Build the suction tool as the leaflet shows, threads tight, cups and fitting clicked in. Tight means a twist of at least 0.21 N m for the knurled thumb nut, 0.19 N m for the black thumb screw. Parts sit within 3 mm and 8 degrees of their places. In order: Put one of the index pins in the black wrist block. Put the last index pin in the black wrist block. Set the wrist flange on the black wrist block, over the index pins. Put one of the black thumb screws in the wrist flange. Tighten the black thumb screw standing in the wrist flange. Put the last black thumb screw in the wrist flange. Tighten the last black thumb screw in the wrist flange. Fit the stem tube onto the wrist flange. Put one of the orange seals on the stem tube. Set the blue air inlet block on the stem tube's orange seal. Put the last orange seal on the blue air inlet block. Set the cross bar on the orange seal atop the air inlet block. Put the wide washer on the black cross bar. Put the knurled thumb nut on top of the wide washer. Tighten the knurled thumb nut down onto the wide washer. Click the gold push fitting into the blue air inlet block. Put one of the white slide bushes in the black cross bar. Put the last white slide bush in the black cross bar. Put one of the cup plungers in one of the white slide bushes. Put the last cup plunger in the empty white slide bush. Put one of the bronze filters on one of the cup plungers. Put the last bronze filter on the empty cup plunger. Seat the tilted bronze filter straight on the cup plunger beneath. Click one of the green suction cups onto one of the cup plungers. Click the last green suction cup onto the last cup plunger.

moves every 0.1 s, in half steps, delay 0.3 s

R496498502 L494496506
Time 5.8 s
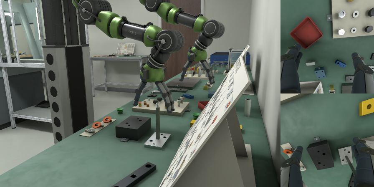C513 R510553448500600500583500444126t500425646i512574647m488574647e457466484 L565542514500600500417500556126t500575645i512426647m488426647e522448558

hold
L496498502497504499500
R497496504 L496502497492512498500
L498508492488522495500
L495514487483534493500
L497516481479544491500
L493518479475556488500
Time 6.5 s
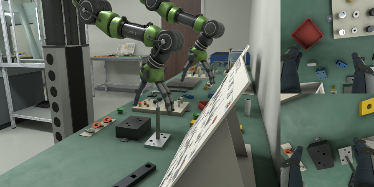C513 R510553448500600500583500444126t500425646i512574647m488574647e457466484 L566542514500600499418501557126t500575645i512426647m488426647e523447558

L490518478473566487500
L482518480474574487500
L476514486476582486500
L468508495478590485500
L461502508482596483500
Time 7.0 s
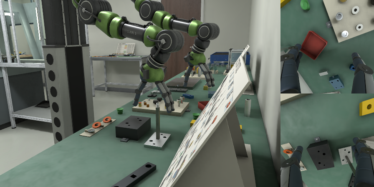C513 R510553449500600500583500444126t500425646i512574647m488574647e457466485 L565546509503598482444517581126t500575645i512426647m488426647e516459562

L452496521488598482500
L448490538497600481500
L445484550503598480500
L446476564510596481500
L449470573515590481500
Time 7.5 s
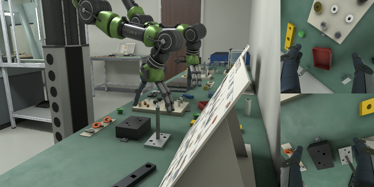C513 R510553449500600500583500444126t500425646i512574647m488574647e457466484 L559548508498595469503531595126t500575645i512426647m488426647e503474571

L453464580519584481500
L454462584522576481500
L462460585523568483500
L467460582524558485500
L474460573523550488500
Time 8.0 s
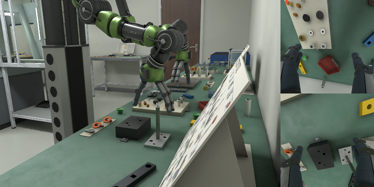C513 R510553449500600500583500444126t500425646i512574647m488574647e457466484 L549543521493598479562520576126t500575645i512426647m488426647e487486585

L479466562521540489500
L485472547516528491500
L490480533512518493500
L494488519
hold
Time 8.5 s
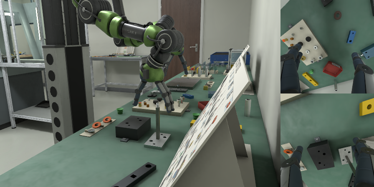C513 R510552449500600500583500444126t500425646i512574647m488574647e457466484 L543535536498600496587504549126t500575645i512426647m488426647e477491596

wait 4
L496498502
hold
hold
hold
R514498492496500493500 L506482515t500497500i500504500m500504500
R531496481490500485500 L514464531t500488500i500512500m500512500
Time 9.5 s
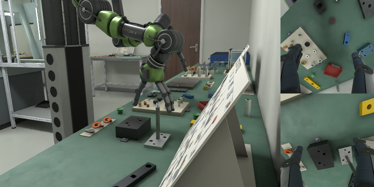C513 R510552449500600500583500444126t500425646i512574647m488574647e457466484 L542533539500600500590500544126t500575645i512426647m488426647e474492599

R546494468486500478500 L523446547t500488500i500512500m500512500
R552492465481498474500 L525438555t500489500i500511500m500511500
R535496490480486472500 L522444549t500489500i500511500m500511500
R515502524479472470500 L517456541t500489500i500511500m500511500
R493506554481456474500 L514468529t500489500i500511500m500511500
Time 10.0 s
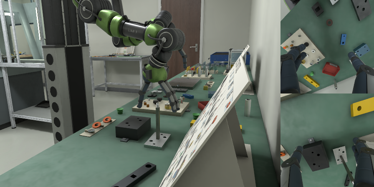C513 R515552445507600495583491445126t500425646i512574647m488574647e458465484 L545528543500600500590500544109t500564646i512438647m488438647e474492600

R478504573482438480500 L508478519500502500500t500489500i500511500m500511500
R472502583484422491500t500506500i500494500m500494500 Lt500489500i500511500m500511500
R475502584488412502500t500512500i500488500m500488500 L502496504t500494500i500505500m500505500
R480500581492408511500t500511500i500489500m500489500 L501500502500500500500t500490499i500508499m500508499
R485498577496408518500t500511499i500490499m500490499 Lt500496500i500504500m500504500
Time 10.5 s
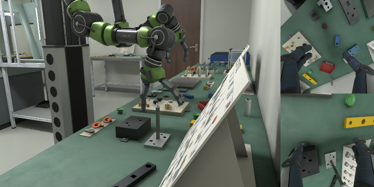C513 R518553451527596488590471469126t500425646i512574647m488574647e447478494 L548520550500600500590500544077t500548646i512454647m488454647e475492601

R486500576498410526500t500511500i500489500m500489500 Lt500489498i500509499m500509499
R487500573502410529500t500511500i500489500m500489500 Lt500501500i500501500m500501500
R486504571502410529500t500512500i500488500m500488500 Lt500501500
R487504568501408522500t500511500i500489500m500489500 Lt500504501
R486504567497408515500t500511500i500489500m500489500
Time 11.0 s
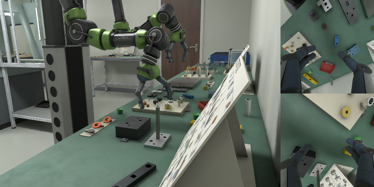C513 R514553467522598500593479529095t500443646i512555647m488555647e439484505 L548520550500600500590500544055t500536645i512464646m488464646e475492601

R486504567496406509500t500512500i500488500m500488500
R484504568496406505500t500512500i500488500m500488500
R485504572496406502500t500512500i500488500m500488500
R485504574496406502500t500512500i500488500m500488500
R485504577496404500500t500512500i500488500m500488500
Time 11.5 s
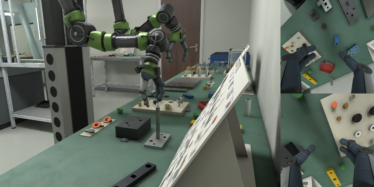C513 R512554481506600508560490580061t500461646i512538647m488538647e436486512 L548520550500600500590500544060t500539646i512462646m488462646e475492601

R483504578496404500500t500503499i500498499m500498499
R480504581495404498500t500512497i500491498m500491498
R480504588495406498500t500505500i500495500m500495500
R481508595496408497500t500510497i500492498m500492498
R483512594496414497500t500498501i500501501m500501501
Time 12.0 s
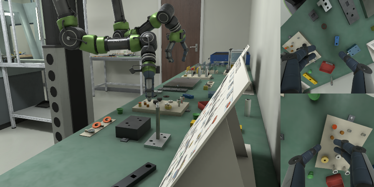C513 R509555495500600507499493600032t500475645i512525646m488525646e424491518 L548520550500600500590500544060t500539646i512462646m488462646e475492601

R485522577497434499500t500503499i500497499m500497499
R488528557499458498500t500512496i500491497m500491497
R491522534501478497500t500499501i500501501m500501501
Rt500494503i500502502m500502502
R497504506t500491503i500505502m500505502
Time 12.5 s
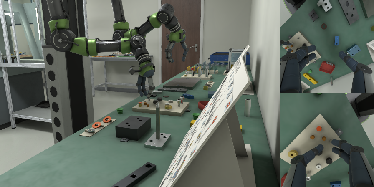C513 R506558512497600503445496584018t500483644i512518646m488518646e412493522 L548520550500600500590500544060t500539646i512462646m488462646e475492601

hold
R498500501500500500500
hold
hold
hold
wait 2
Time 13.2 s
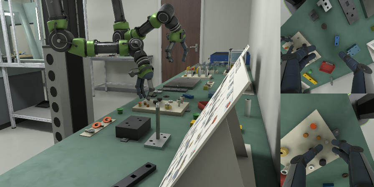C513 R505560515498600503440496580022t500480645i512519646m488519646e410493522 L548520550500600500590500544060t500539646i512462646m488462646e475492601

R497496499
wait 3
R496510502
R497522504
R497528504
R499526503
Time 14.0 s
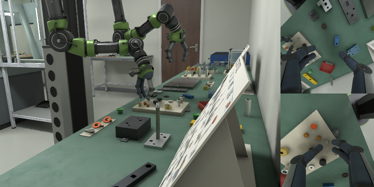C513 R505560515498600503440496580022t500480645i512519646m488519646e410493522 L548520550500600500590500544060t500539646i512462646m488462646e475492601

hold
R498508501
R498504501
hold
hold
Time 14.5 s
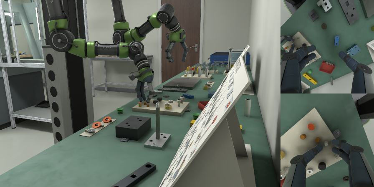C513 R505564516498600503440496580022t500480645i512519646m488519646e410493522 L548520550500600500590500544060t500539646i512462646m488462646e475492601

Rt500504500i500496500m500496500
hold
Rt500504500i500496500m500496500
Rt500505500i500495500m500495500
hold
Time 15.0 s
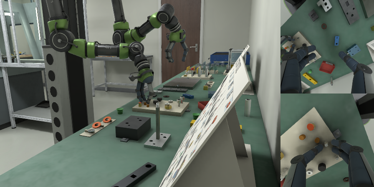C513 R505565516498600503440496580019t500482645i512518646m488518646e411493522 L548520550500600500590500544060t500539646i512462646m488462646e475492601

Rt500504500i500495500m500495500
Rt500505500i500495500m500495500
Ri500495500m500495500
Rt500499500i500495500m500495500
Ri500500499m500495500
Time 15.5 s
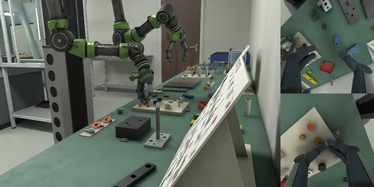C513 R505565516498600503440496580007t500487645i512511646m488511646e411493522 L548520550500600500590500544060t500539646i512462646m488462646e475492601

Rt500504498i500497498m500499499
Rt500509497i500496498m500498498
Rt500512496i500493498m500497498
Rt500510496
Rt500508497i500492497
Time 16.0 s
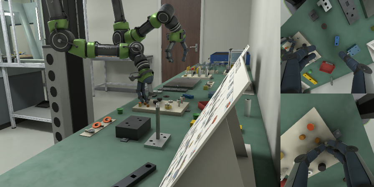C513 R505565516498600503440496580002t500488645i512509646m488506646e411493522 L548520550500600500590500544060t500539646i512462646m488462646e475492601

R496492502
R496484502
R498476501
R498470501
R500470500
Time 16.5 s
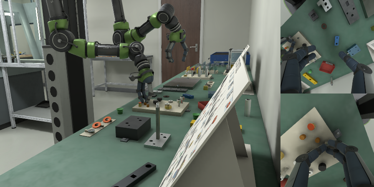C513 R505565516498600503440496580000t500491645i512510647m488503645e411493522 L548520550500600500590500544060t500539646i512462646m488462646e475492601

R502472499
R499480498
hold
hold
hold
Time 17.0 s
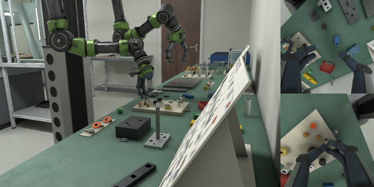C513 R505559516498600503440496580000t500491645i512510647m488503645e410493522 L548520550500600500590500544060t500539646i512462646m488462646e475492601

R498498501
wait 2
R499480485500502500500
R499464464501504502500
R496462429501510502500t500506498i500490496
R492474397502516504500
R490484373503524505500
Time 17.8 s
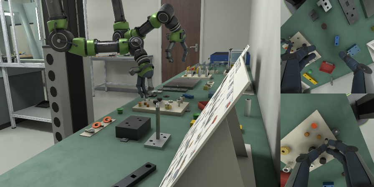C513 R505558515498600503440496580000t500491645i512510647m488503645e410493522 L548520550500600500590500544060t500539646i512462646m488462646e475492601

R487490359506530506500
R485492356506534506500
R483494352506534506500
R486494353506536506500
R489494354506536506500
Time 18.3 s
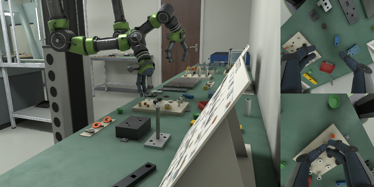C513 R504553496496600506450493586000t500491645i512510647m488503645e412493520 L548520550500600500590500544060t500539646i512462646m488462646e475492601

R488494352506536506500
R487492350506534506500
R487490359505528504500
R490492376504524503500
R493504404503516501500
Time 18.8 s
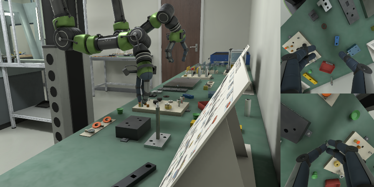C513 R502552467494599512472487595000t500491645i512510647m488503645e422491512 L548520550500600500590500544060t500539646i512462646m488462646e475492601

R494514430
R494516460500506500500
hold
hold
hold
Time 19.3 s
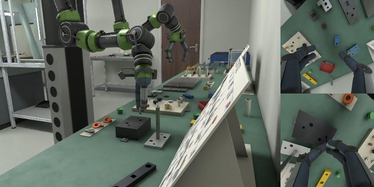C513 R501552444494598517488483598000t500491645i512510647m488503645e431487501 L548520550500600500590500544060t500539646i512462646m488462646e475492601

hold
R501502497498498501500
R502506495
R502506495
R501504497
R499504498
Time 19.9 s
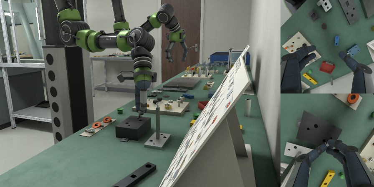C513 R500554441494598516489483598000t500491645i512510647m488503645e432486500 L548520550500600500590500544060t500539646i512462646m488462646e475492601

R497506499
R497508499
R498508501
R500508500
R500508500
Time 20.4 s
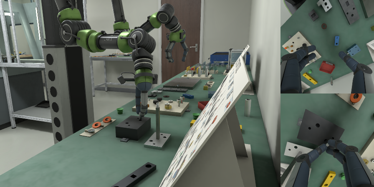C513 R501555440494599516488483598000t500491645i512510647m488503645e433485499 L548520550500600500590500544060t500539646i512462646m488462646e475492601

hold
hold
hold
hold
R498506501
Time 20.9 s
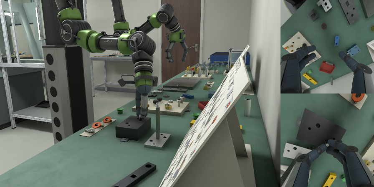C513 R501557440493598516488483598000t500491645i512510647m488503645e433485498 L548520550500600500590500544060t500539646i512462646m488462646e475492601

R498514501t500504498i500492496
R496514502t500501500i500497499
Rt500499500i500501500m500501500
Rt500498500i500502500m500503500
Rt500496500i500503500m500504500
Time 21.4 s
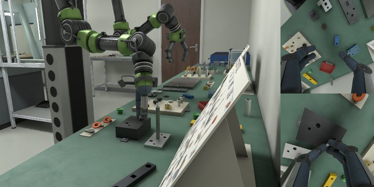C513 R501558440494599516488483598000t500491645i512510647m488503645e433485498 L548520550500600500590500544060t500539646i512462646m488462646e475492601

Rt500495500i500503499m500505500
Rt500488500i500509499m500512501
Rt500487501i500506500m500511502
Rt500488501i500504500m500509502
Rt500490501m500505501
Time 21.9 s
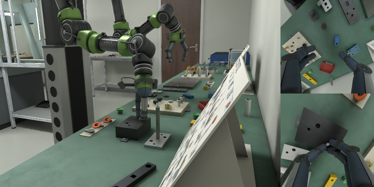C513 R501559440494599516488484598003t500490645i512514647m488506644e433485498 L548520550500600500590500544060t500539646i512462646m488462646e475492601

R498500501t500492501
R500486500t500494502
R499474498501500502500m500501500
R499474498t500499501i500499500
R497480499t500504500
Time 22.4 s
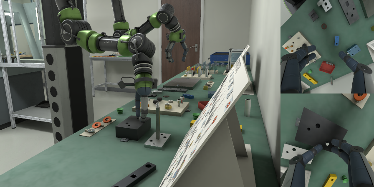C513 R501559440494599516488484598024t500478644i512520647m488518646e433485498 L548520550500600500590500544060t500539646i512462646m488462646e475492601

Rt500506499
hold
hold
Rt500501500
hold
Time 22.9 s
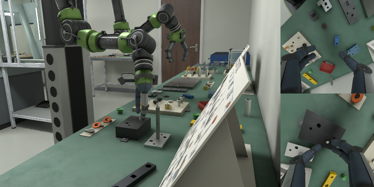C513 R501555439493598516488483598024t500477646i512519647m488519646e433485498 L548520550500600500590500544060t500539646i512462646m488462646e475492601

hold
R502488524499498498500
R505480547497496499500
R511480583497490499500
R513488609496486497500
R516496630496480497500
R515500642495476496500
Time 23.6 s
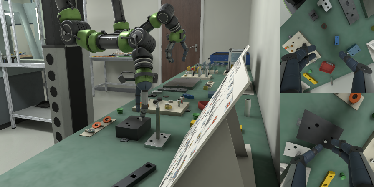C513 R501554442493599516488484598022t500480645i512519646m488519646e432486500 L548520550500600500590500544060t500539646i512462646m488462646e475492601

R517506648494472497500
R517510652495470496500
R516512655495470496500
R514512656494470494500
R511510655494470494500
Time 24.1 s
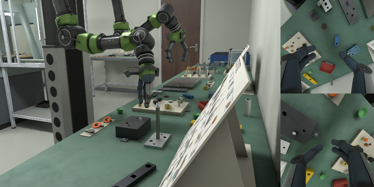C513 R504553466493599511475487596022t500480645i512519646m488519646e424490511 L548520550500600500590500544060t500539646i512462646m488462646e475492601

R512506653496470493500
R511506651497470495500
R510506652497472495500
R510508645497476495500
R510512631500480496500
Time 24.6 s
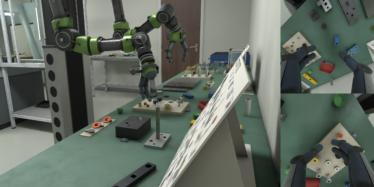C513 R508555496495600505455493589022t500480645i512519646m488519646e417492519 L548520550500600500590500544060t500539646i512462646m488462646e475492601

R510520602
R507524571501492497500
R503520539
hold
hold
